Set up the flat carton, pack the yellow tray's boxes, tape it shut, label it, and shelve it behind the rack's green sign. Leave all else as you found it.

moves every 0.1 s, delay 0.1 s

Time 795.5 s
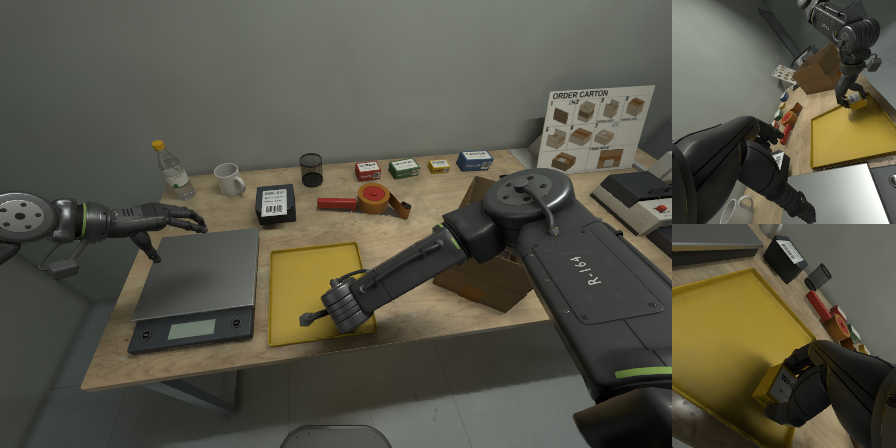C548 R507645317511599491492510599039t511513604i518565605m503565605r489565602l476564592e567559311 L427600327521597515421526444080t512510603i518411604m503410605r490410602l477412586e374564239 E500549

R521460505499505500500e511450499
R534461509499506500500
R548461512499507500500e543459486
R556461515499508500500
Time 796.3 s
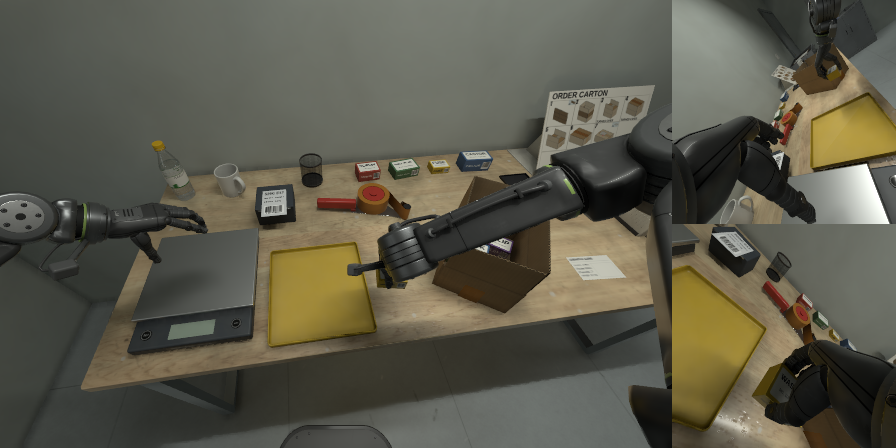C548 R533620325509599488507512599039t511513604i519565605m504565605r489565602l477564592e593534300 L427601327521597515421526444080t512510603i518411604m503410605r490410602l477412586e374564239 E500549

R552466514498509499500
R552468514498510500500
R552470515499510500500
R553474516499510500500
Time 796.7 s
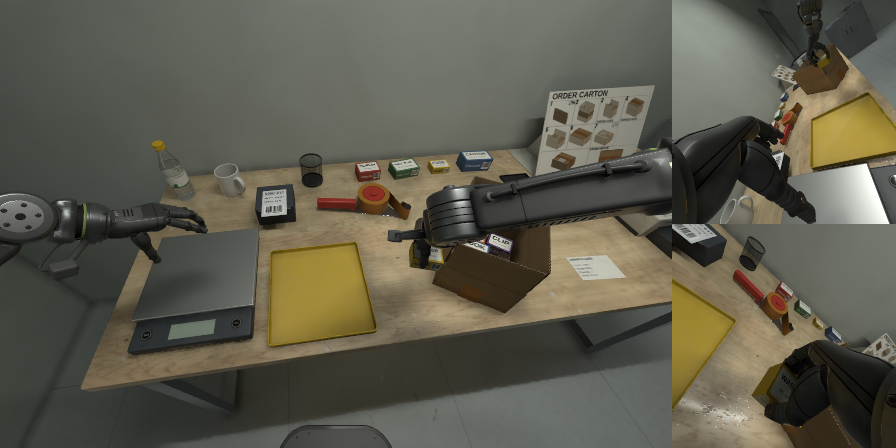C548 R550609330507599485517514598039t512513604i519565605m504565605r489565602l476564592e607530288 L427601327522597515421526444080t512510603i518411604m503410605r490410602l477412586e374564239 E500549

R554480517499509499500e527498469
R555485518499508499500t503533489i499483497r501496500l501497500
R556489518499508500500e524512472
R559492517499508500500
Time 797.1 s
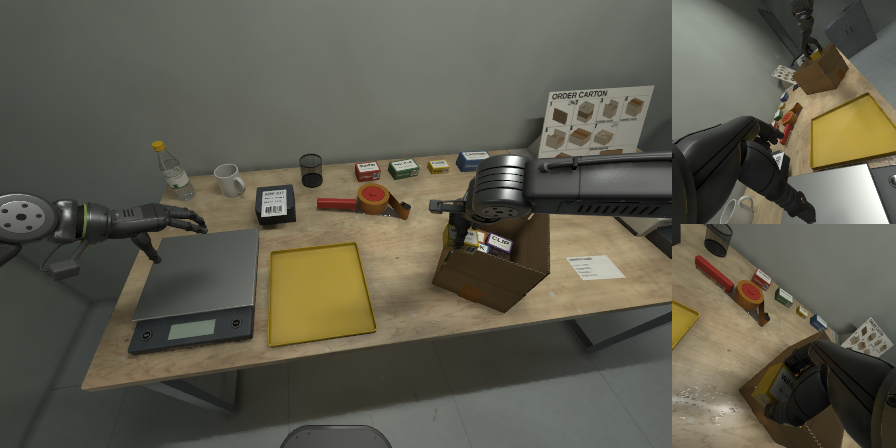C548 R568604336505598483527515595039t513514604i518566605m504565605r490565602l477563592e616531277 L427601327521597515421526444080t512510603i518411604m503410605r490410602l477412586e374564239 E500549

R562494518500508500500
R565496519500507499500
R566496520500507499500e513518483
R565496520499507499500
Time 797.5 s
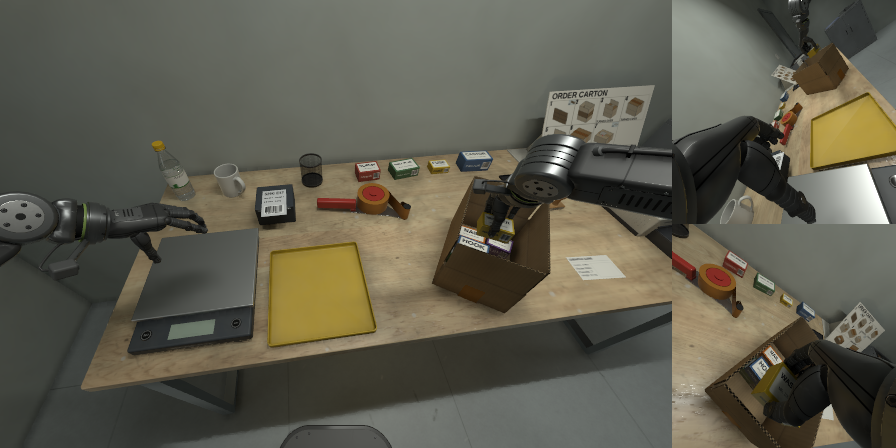C548 R588602343503598482534516593039t513514604i518566605m504565605r490565602l477563592e622536269 L427601327521597515421526444080t513510603i518411604m503410605r490410602l477412586e374564239 E500549

R559498519499507499500
R552499517500507499500
R540499513500507499500
R529501509500507500500
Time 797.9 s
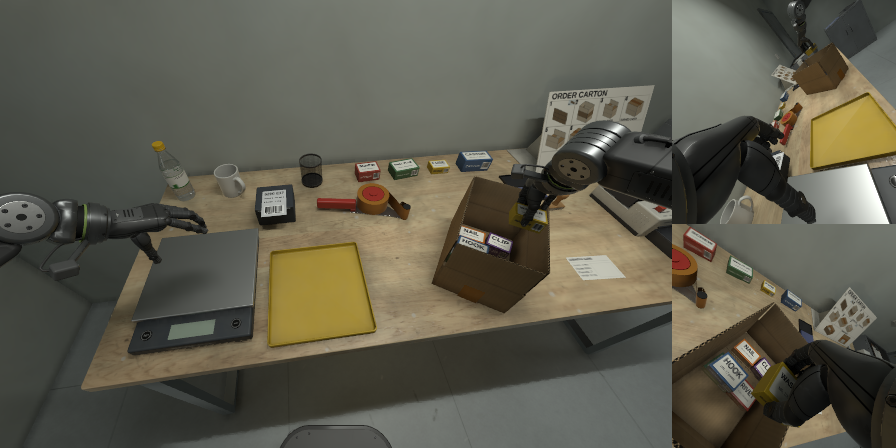C548 R606602349502598480542517589039t513514604i518566606m504565605r490565602l477563592e624540267 L427601327521597515421526444080t512510603i518411604m503410605r490410602l477412586e374564239 E500549

R516505504500505500500
R507513501
R502524499e499511505
R500533499
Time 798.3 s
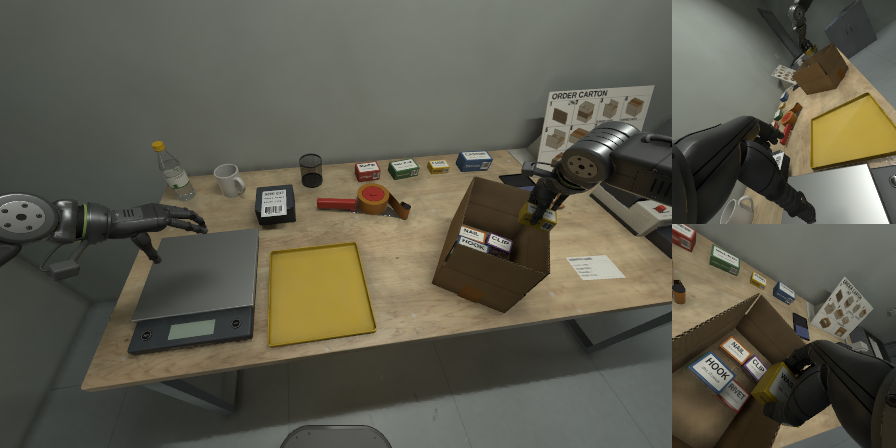C548 R610606350501598480546518587039t513514604i518566606m504565605r490565602l477563592e623541268 L427601327521597515421526444080t513510603i518411604m503410605r490410602l477412586e374564239 E500549

R499539499
R499542498
R499545498e496519511
R499548498
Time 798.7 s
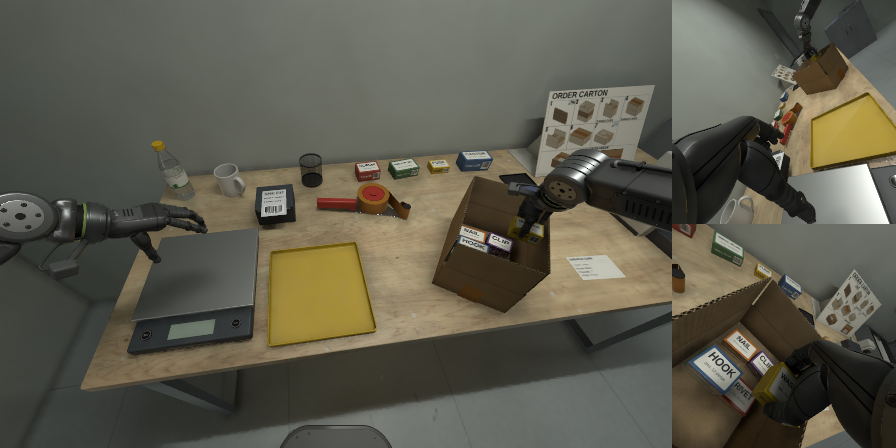C548 R610619350501598480546518587039t513514604i518566606m504565605r490565602l477563592e623546271 L427601327521597515421526444080t513510603i518411604m503410605r490410602l477412586e374564239 E500549

R499549498
R499548498
R499544499
R499540499
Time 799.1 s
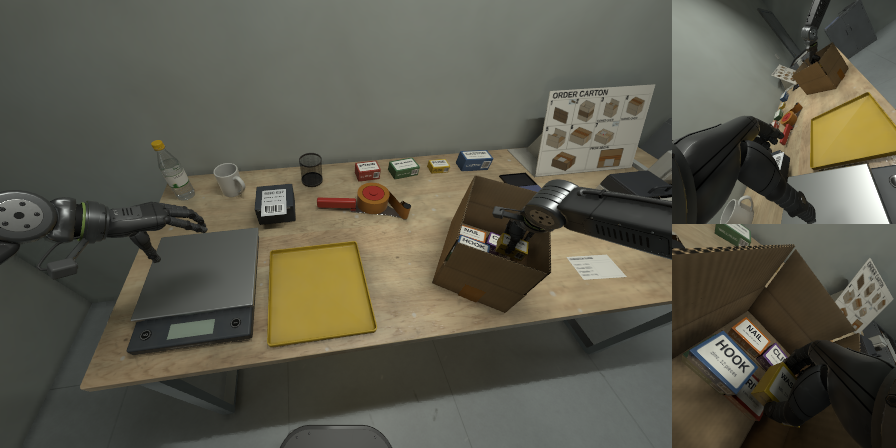C548 R610635350501598480546518587039t513514604i518566606m504565605r490565602l477563592e620552275 L427600327521597515421526444080t512510603i518411604m503410605r490410602l477412586e374564239 E500549

R500533500
R500526500
R500519499t500533489i499482496m499489497r500495499l501498500
R501513499
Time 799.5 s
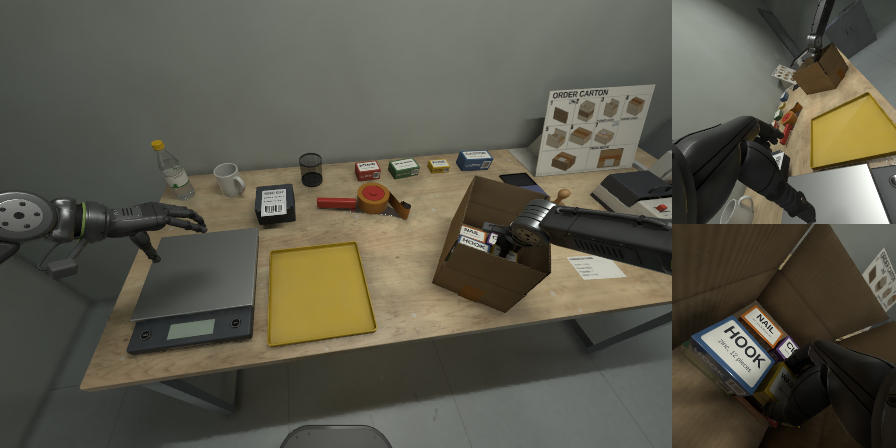C548 R610645351501598480546518587039t513514604i518566605m504565605r490565602l477563592e618556278 L427600327521597515421526444080t513510603i518411604m503410605r490410602l477412586e374564239 E500549

R501508498
R501504499
hold
hold
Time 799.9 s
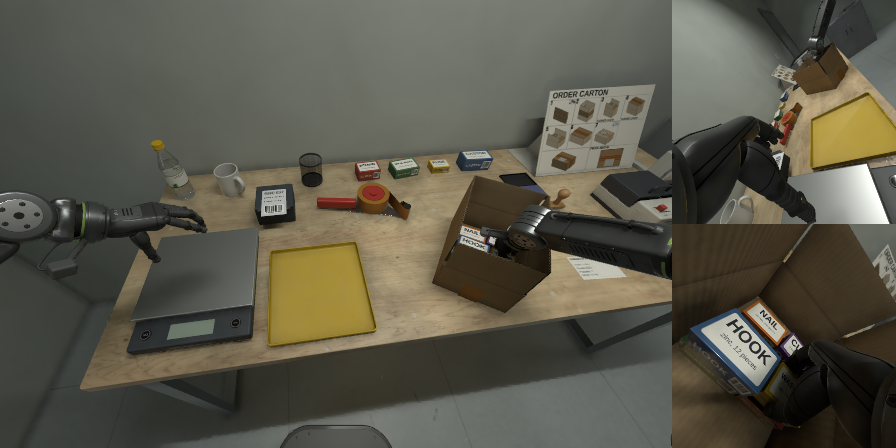C548 R610648350501598480546517587039t513514604i518566605m503565605r490565602l477563592e618558279 L427600327521597515421526444080t512510603i518411604m503410605r490410602l477412586e374564239 E500549

hold
hold
hold
hold
R499499499
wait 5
Rt499528492i500485497m501490498r500496500l500499500
Rt499512498i500494499m500496499r500498500
Rt500499500i500501500m500501500r500501500l500501500
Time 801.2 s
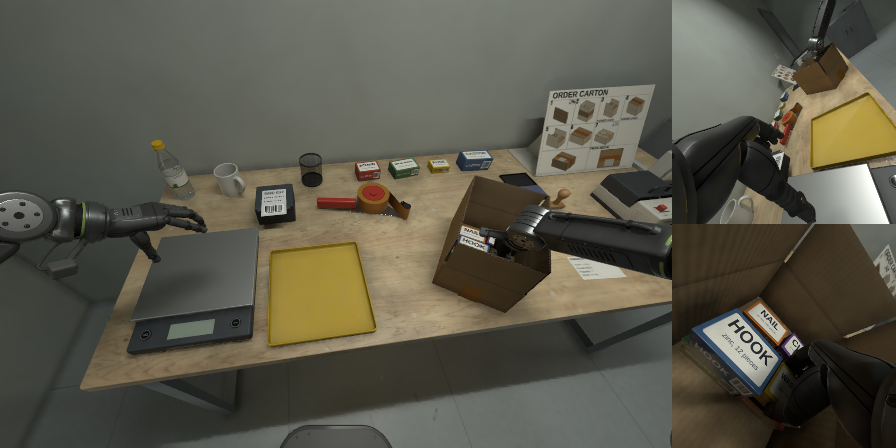C548 R610648351501598480546517587039t513514604i518566605m503565605r489565602l477563592e618558279 L427600327521597515421526444080t513510603i518411604m503410605r490410602l477412586e374564239 E500549

Rt500499500
Rt500499500i500502500m500502500r500502500l500502500
Rt500499500i500502500m500502500r500503500l500503500
Rt500496500i500505500m500504500r500505500l500506500
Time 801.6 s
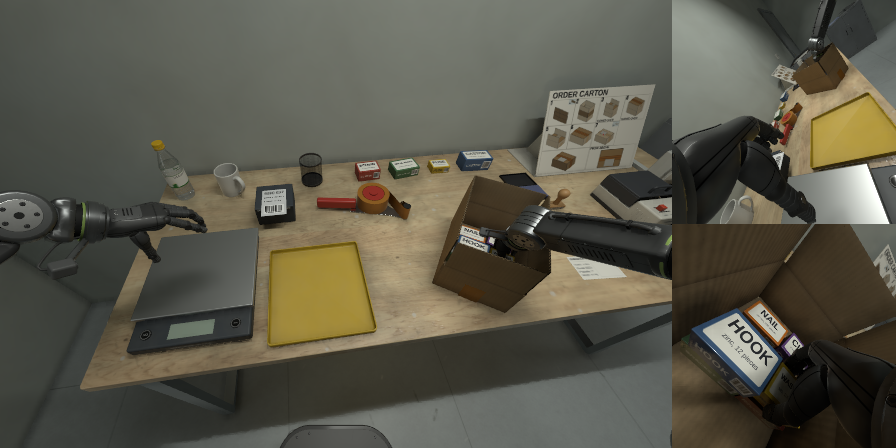C548 R610648351501598480546517587044t513511605i518568605m503567605r489566602l477564592e618558279 L427600327521597515421526444080t513510603i518411604m503410605r490410602l477412586e374564239 E500549

Rt500489499i500509500m500509500r500510500l500511500
Rt500492500i500507500m500507500r500507500
Rt500496500i500502500m500504500
Rl501502499
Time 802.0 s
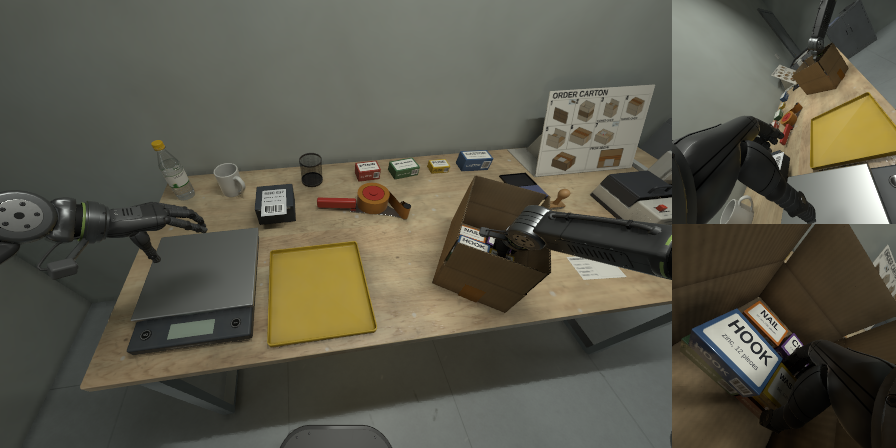C548 R610648351501598480546517587061t513502604i518576605m503575605r489575602l476576592e618558279 L427600327521597515421526444080t512510603i518411604m503410605r490410602l477412586e374564239 E500549

hold
Rl500501500
hold
hold
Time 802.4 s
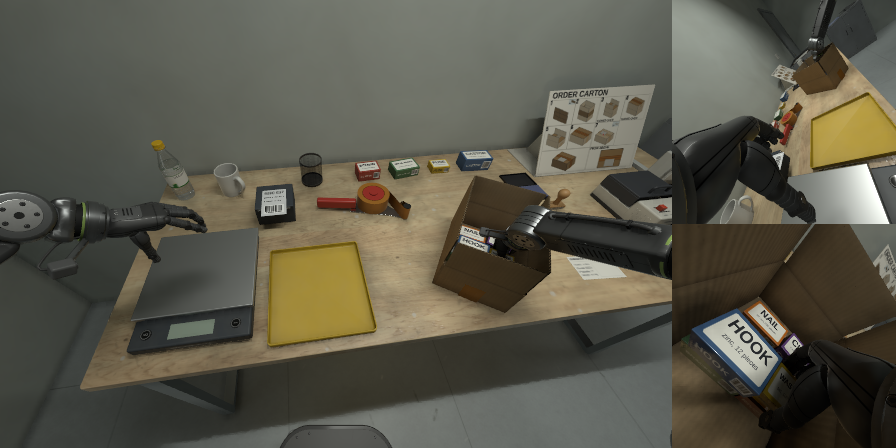C548 R610648351501598480546517587059t513503604i518575606m503575605r489575602l477576591e618558279 L427600327521597515421526444080t513510603i518411604m503410605r490410602l477412586e374564239 E500549

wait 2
R500498498
R500496498
R501491499
R502484500
